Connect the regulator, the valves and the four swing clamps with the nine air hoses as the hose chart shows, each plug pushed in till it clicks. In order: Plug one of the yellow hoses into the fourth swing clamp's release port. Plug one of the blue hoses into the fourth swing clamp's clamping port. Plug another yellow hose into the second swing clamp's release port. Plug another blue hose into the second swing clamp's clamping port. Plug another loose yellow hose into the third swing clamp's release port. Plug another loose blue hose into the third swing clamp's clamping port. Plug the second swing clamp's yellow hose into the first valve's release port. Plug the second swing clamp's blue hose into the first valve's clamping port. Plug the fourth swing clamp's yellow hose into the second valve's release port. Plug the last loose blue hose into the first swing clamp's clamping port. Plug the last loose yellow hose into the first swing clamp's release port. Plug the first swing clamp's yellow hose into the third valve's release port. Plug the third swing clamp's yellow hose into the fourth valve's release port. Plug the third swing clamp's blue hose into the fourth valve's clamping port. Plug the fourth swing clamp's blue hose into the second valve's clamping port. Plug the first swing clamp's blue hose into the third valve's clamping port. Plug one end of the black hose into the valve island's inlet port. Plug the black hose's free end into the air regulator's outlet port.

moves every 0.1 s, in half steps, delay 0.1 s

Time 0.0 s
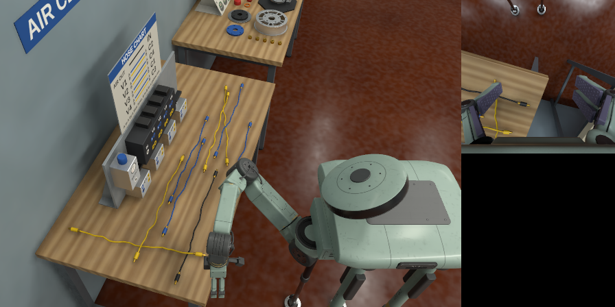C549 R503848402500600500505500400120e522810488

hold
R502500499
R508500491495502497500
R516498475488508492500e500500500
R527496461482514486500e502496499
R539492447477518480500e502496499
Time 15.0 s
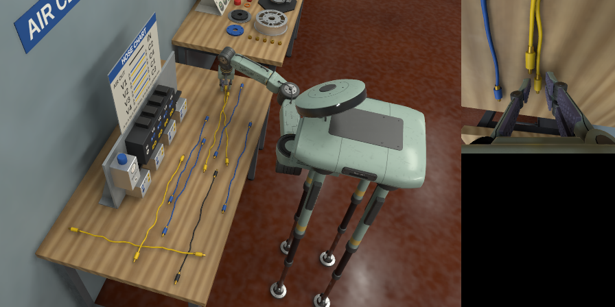C549 R502876686500598521400500501027e577831624

hold
hold
R499500498
hold
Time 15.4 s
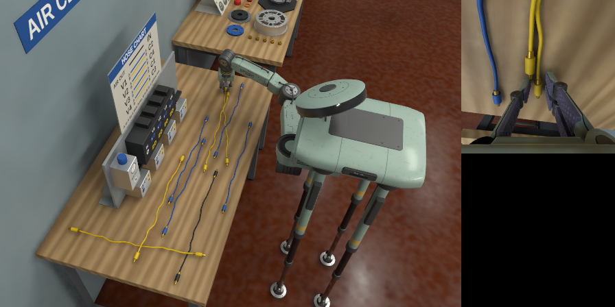C549 R502878685500598521400500501027e578832625

hold
hold
hold
R500500500500500500473
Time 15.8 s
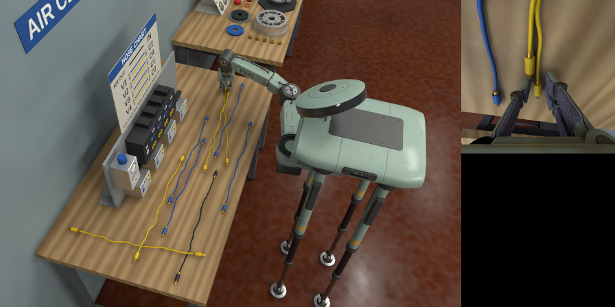C549 R502878685500598521400500501027e578832625

hold
hold
hold
hold
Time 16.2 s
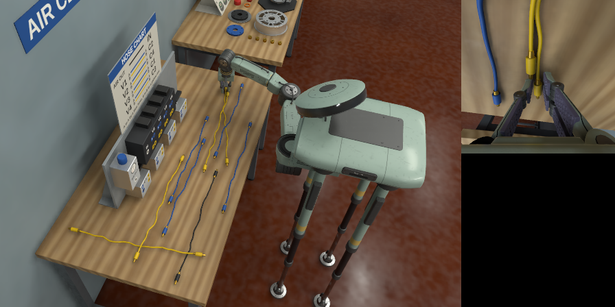C549 R502878685500598521400500501016e578832625

hold
hold
hold
hold
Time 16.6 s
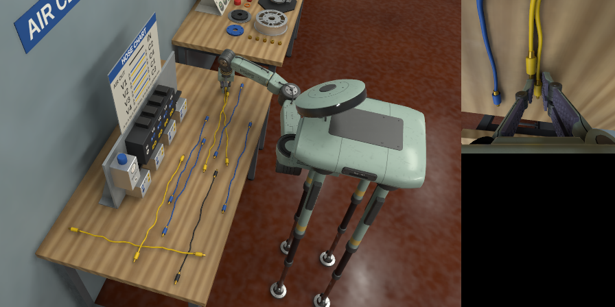C549 R502878685500598521400500501014e578832625

hold
R498476494
R495452488500496500500
R490440477500484500500
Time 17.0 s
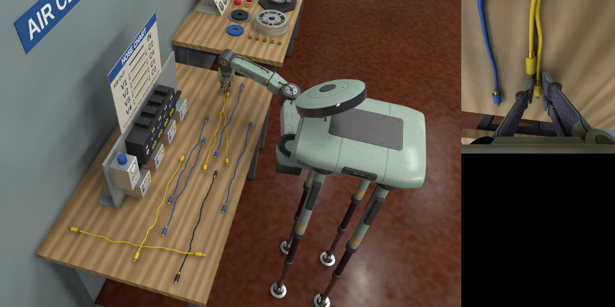C549 R502876684500598521400500501014e578831624

R486446469500472500500e503468495
R483460462499466498500
R480472456499464498500
R476484452500462500500
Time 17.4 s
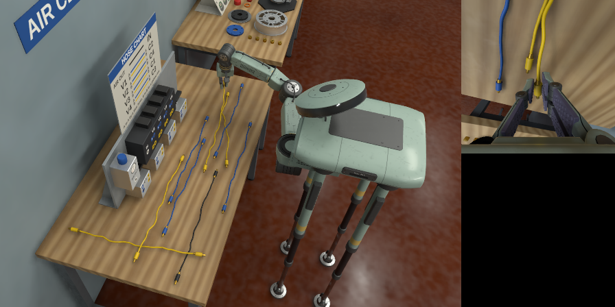C549 R499865678496598521401500483014e578825623

R475494450498464501500
R475498447498464501500
R475500447500462500500e506502500
R475500447500462500500e503500500
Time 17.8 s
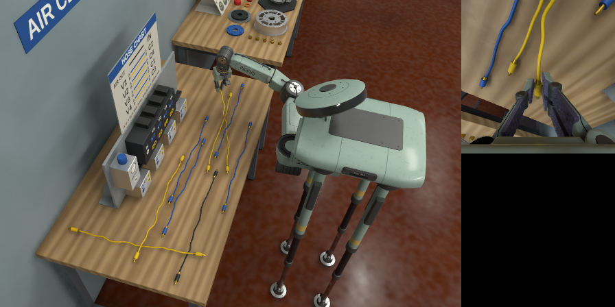C549 R493862667490598519410500457014e580826623

R473498449499462498500e497500500
R473498449497462500500
R475500447500462500500
R476500449500462500500
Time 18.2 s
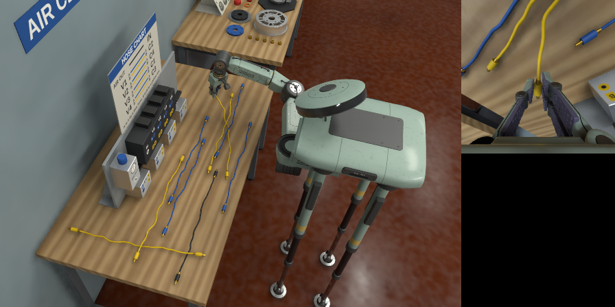C549 R488862656486598516426500433014e580827623

R475500450500464500500
R472502450497462500500
R470506451499462498500e480504502
R466508455500462500500e477504501
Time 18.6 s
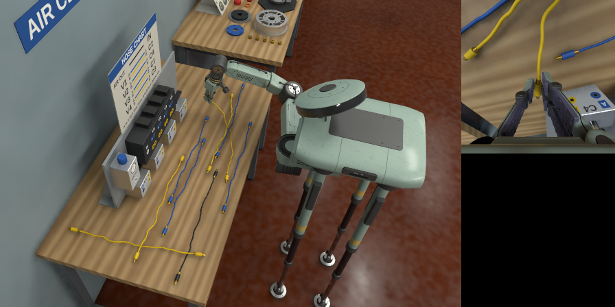C549 R482862645482598512447500415014e578829624

R461514459500464500500e474508501
R457522469498470501500
R452528479498478501500
R461524489500488500500
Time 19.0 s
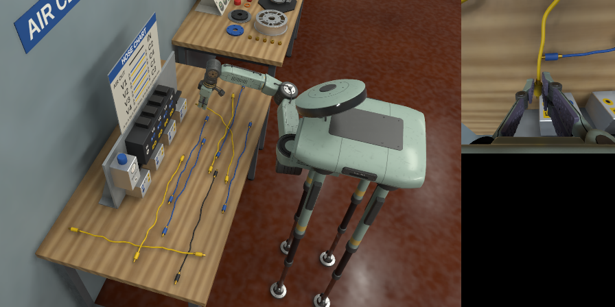C549 R473865637479598506471500404014e572831624

R476516494
R487508498
R493504501
hold
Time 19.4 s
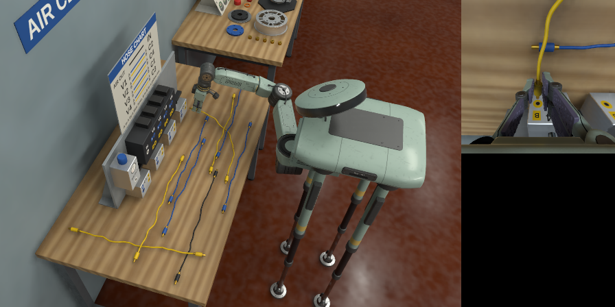C549 R467869635479598505477500403014e567833624

hold
hold
R494500502
R487502503
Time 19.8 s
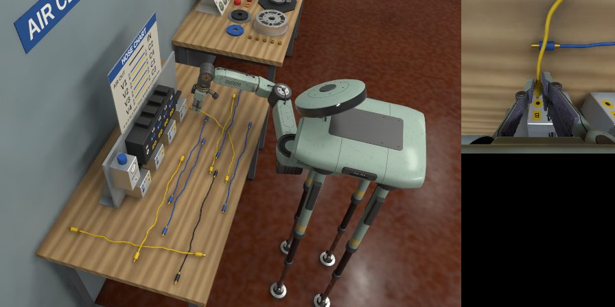C549 R467869635479598505476500403014e567833624

R483502505
R483500505
R484500503
R486500502
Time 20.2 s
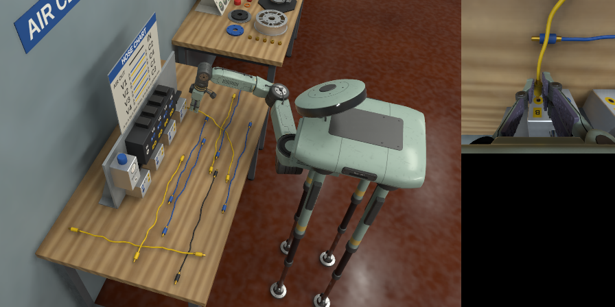C549 R464870636479598505476500403014e563833624

R486500505
R484500506
R481500506
R481500506e483492496
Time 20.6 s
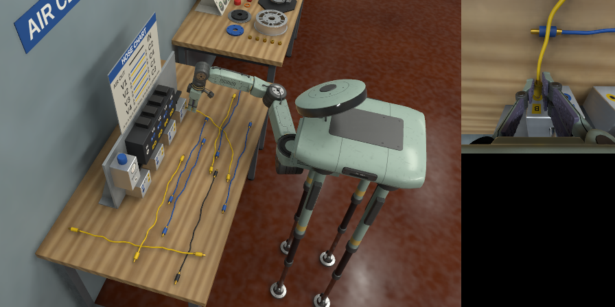C549 R461870637480598505477500403014e560833624

R480500507e486492496
R477502507
hold
hold
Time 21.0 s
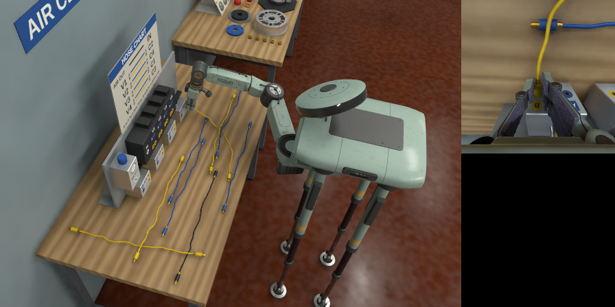C549 R459869637481598504477500403014e557832623

R490500504503502503500
R493500504502500499500
hold
R490500504
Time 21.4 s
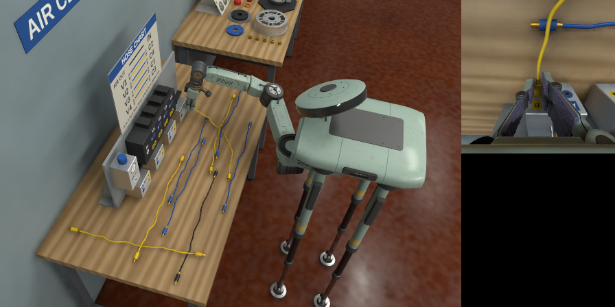C549 R459869637483598504477500403014e556832623

R490502504502502509500
R490504504505502514500
R488506505504500520500
R487508503503500519500
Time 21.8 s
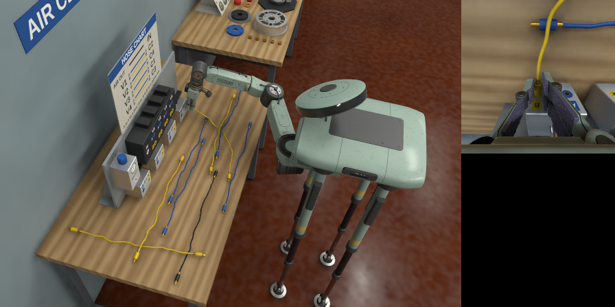C549 R459869637480598505477500403014e558832623

R484506506501502507500
R481502506500502494500
R481502506499502493500
R483502505500502497500
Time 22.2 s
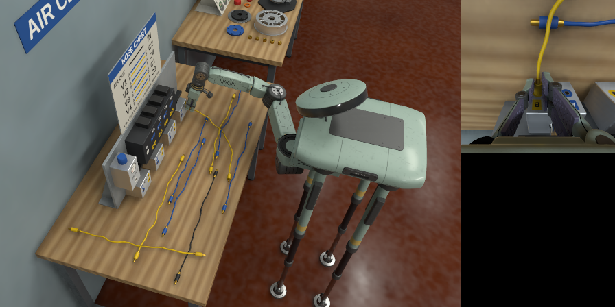C549 R459869637478597505477500403014e559833623

hold
hold
R493504504
R498504501
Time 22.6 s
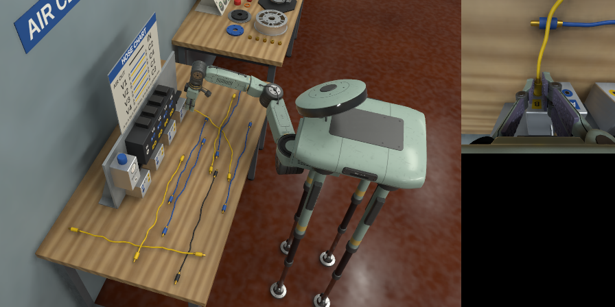C549 R459869637481598504477500403014e556832623

Re510496502
R498502501
hold
hold
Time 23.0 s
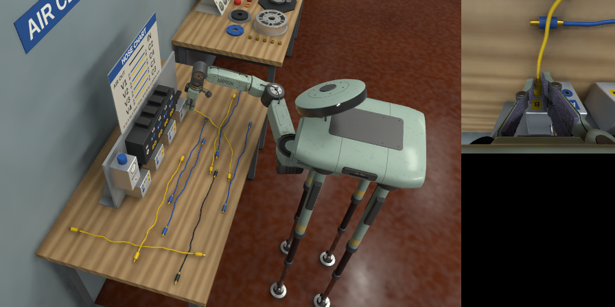C549 R459869637479598505476500403014e558832623

R498502501500500500510
hold
hold
hold
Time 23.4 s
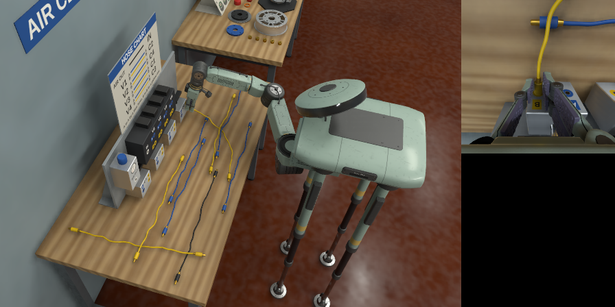C549 R459870637480598505477500403021e558832623

hold
hold
R504506499501500510500
R507510496505500517500
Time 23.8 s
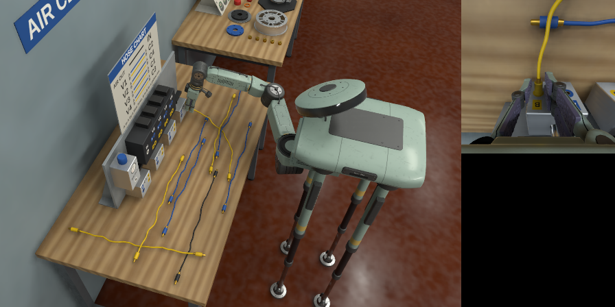C549 R458870637479598505477500403024e558832623

R507506499503502513500
hold
hold
R500502500
hold
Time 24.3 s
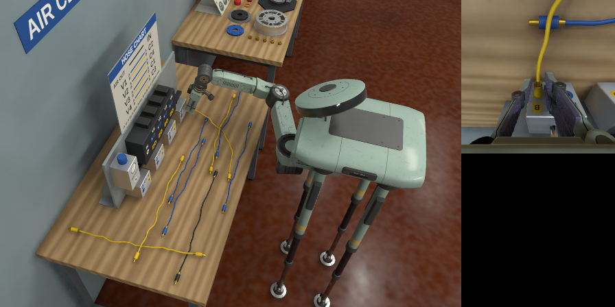C549 R460871637471596507476500403024e564835625

hold
R500500500500500500476
hold
hold
hold
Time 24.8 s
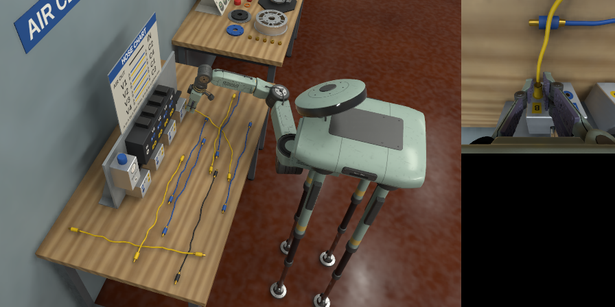C549 R460871637471596507476500403016e564835625

hold
hold
hold
hold
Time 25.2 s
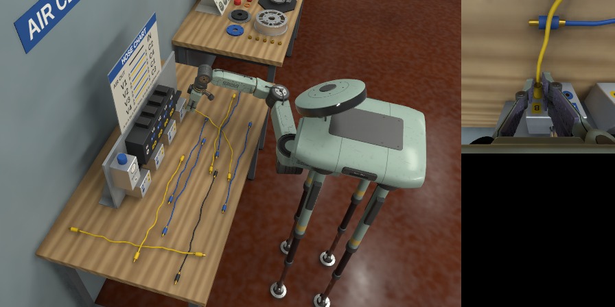C549 R460871637471596507476500403014e564835625

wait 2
R506498500499500498500
R510498499500500497500
R507498499500500497500
R503498500
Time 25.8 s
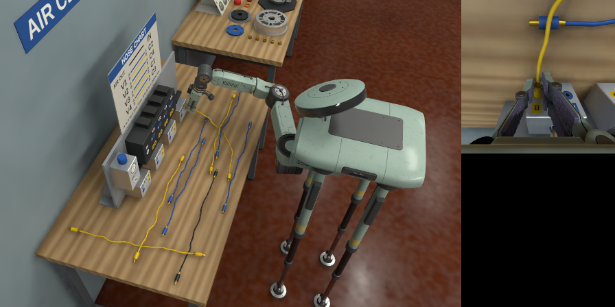C549 R460871637472596507476500403014e564835625

R497498503
R494498502
R490498504
R487500503
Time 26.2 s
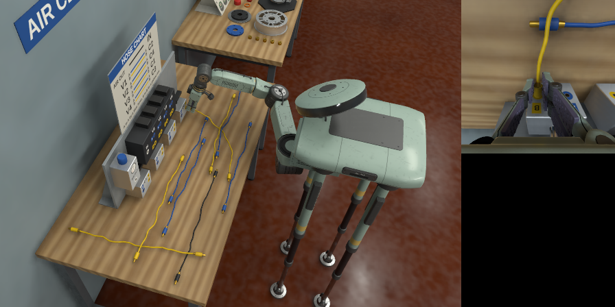C549 R460871637473596506476500403014e563835624

R488500505
hold
hold
R494500502
R501500502
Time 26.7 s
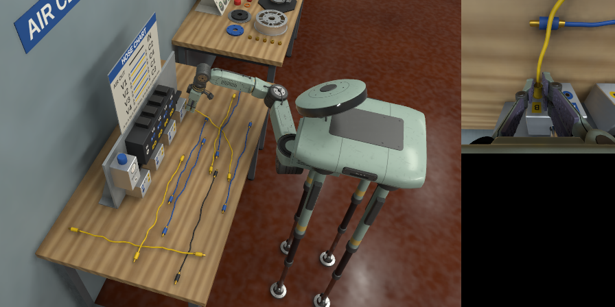C549 R459871637474596506477500403014e562835624

hold
hold
R500500500500500500512
hold
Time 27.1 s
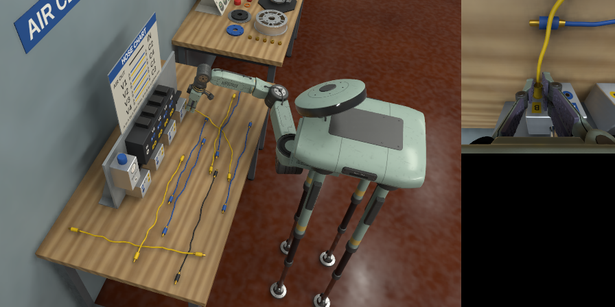C549 R459871637473596507476500403014e563835624

hold
hold
hold
hold
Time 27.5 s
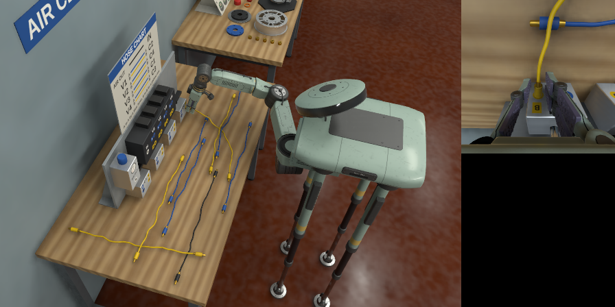C549 R460871637473596507476500403026e563835624

R510478496e507484499
R525456492e520474498
R547448475e540472500
R561456454500496500500e554478501
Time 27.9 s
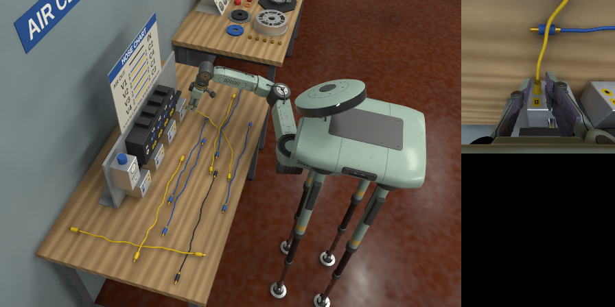C549 R463865636473596507476500403026e565832624

R550468427499484498500
R530482407499474498500
R505496403499466498500
R490504404499464496500e476502500
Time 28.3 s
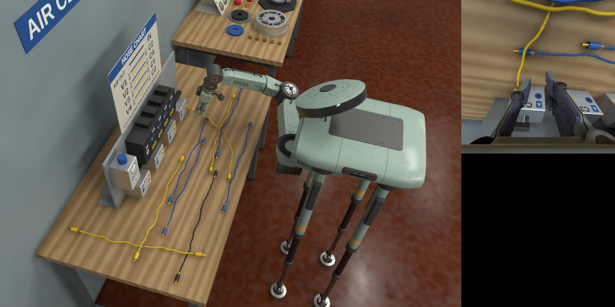C549 R472859619472596504489501401026e574830624

R485506401499462496500e463498498
R482506404500462497500e460502498
R482506404499462498500e456504496
R482506404499462498500e452502494
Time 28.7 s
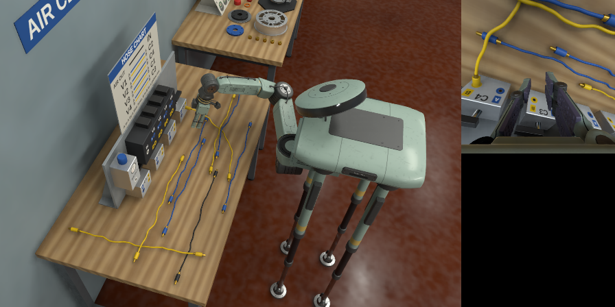C549 R468860598474597496518501402026e567830624

R482506404499462498500e448504492
R482506401500462497500e443500489
R483506405500462497500e439500485
R483504408500464500500e439500482
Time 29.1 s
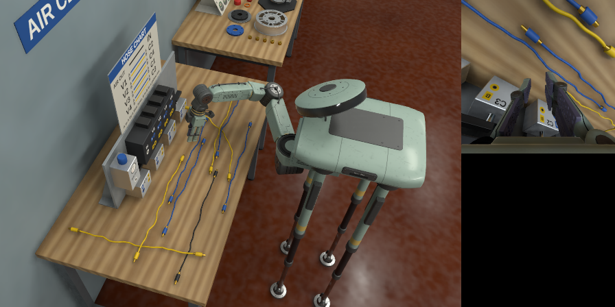C549 R464861580477597490541501409026e556830622

R482506407500464500500e436500479
R482506407500464500500e436498476
R482506407500462497500e432500472
R483504408500462497500e430498466
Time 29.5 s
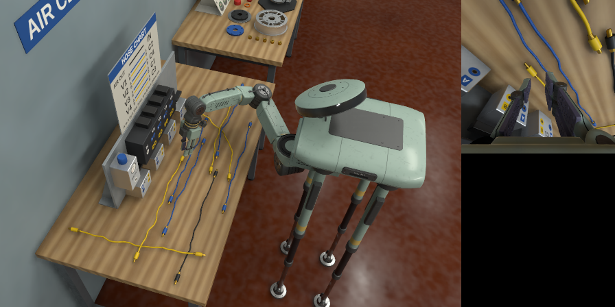C549 R460862559482597485565501424026e542830618

R483504405500462500500e429502462
R483506405500464500500e430500457
R482506404500464500500e432498453
R482506404500464500500
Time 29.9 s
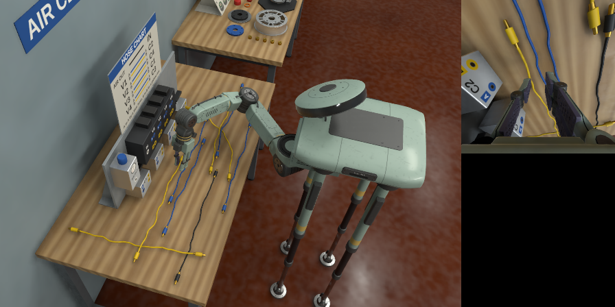C549 R456864536489598481585500448026e526829610

R483504405501464502500
R485504407501466502500e436500439
R484504415500476500500e447494443
R486504430500486500500
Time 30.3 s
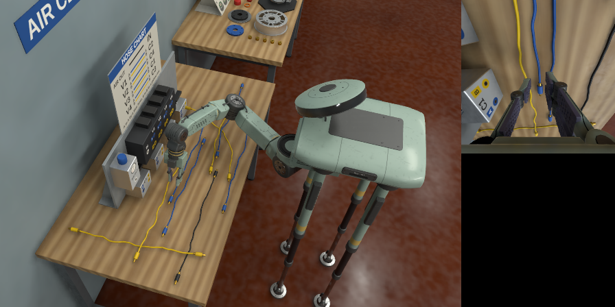C549 R452865516494598480596500472026e511829598

R490504453
R495502470
R497500484
R499500493
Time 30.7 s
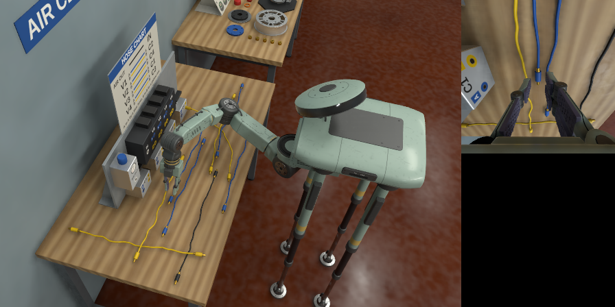C549 R450865507495598480597500475026e504829590

hold
R500500500
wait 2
R496516490500498500494
R494532478
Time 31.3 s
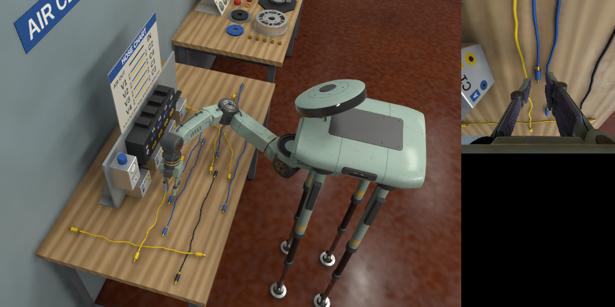C549 R450865506494598480597501475026e504829589

R494540478e488512486
R497538484e493514495
R498530491e496514498
R497522497e498512501
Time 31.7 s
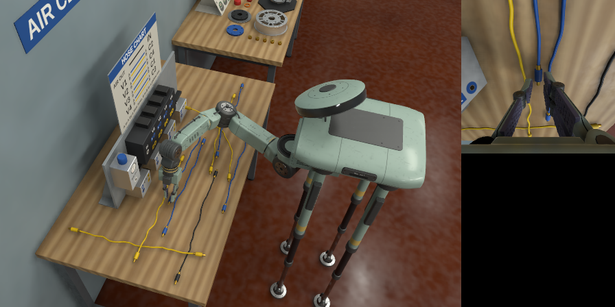C549 R448873502495598480597500476020e502832587

R496512501500502500500e499502498
R494502502500504500500
R494498502500506500500
R493500504
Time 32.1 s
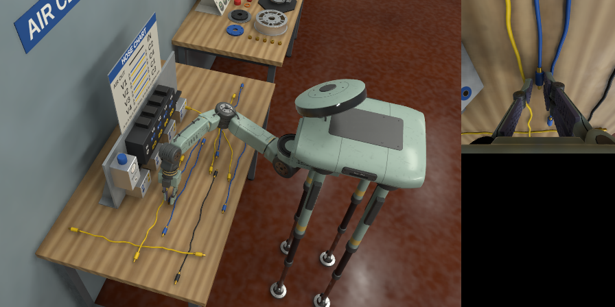C549 R448876502494598480597500475020e501833587

R498502513500502500500
R504504523
R506508524
R503512519
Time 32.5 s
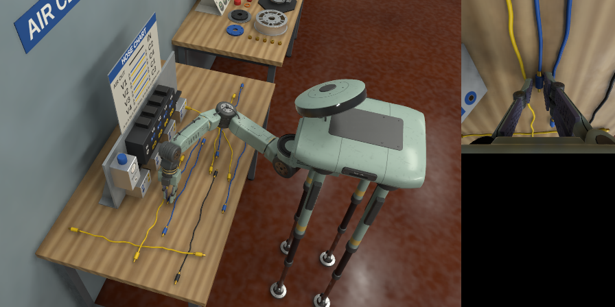C549 R447876505494598480596500473020e503833589

R502510511
R501504504
hold
hold
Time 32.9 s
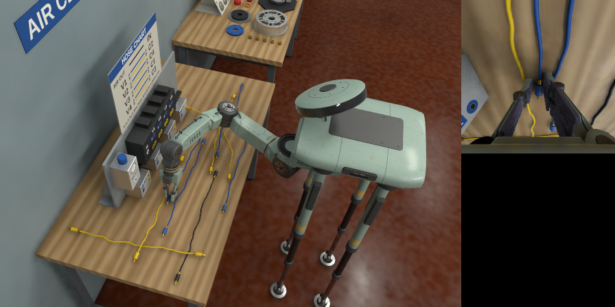C549 R448878507494598480596500473020e504835591

hold
R500504500500500500480
hold
hold
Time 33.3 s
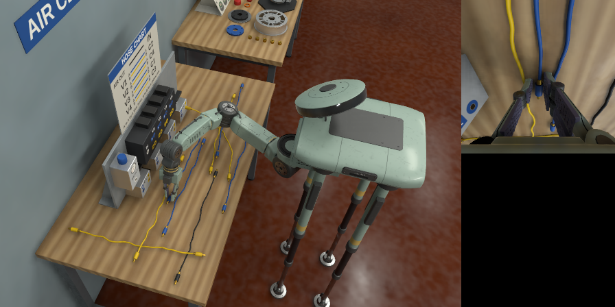C549 R448878507494598480596500473019e504835591

hold
hold
hold
hold
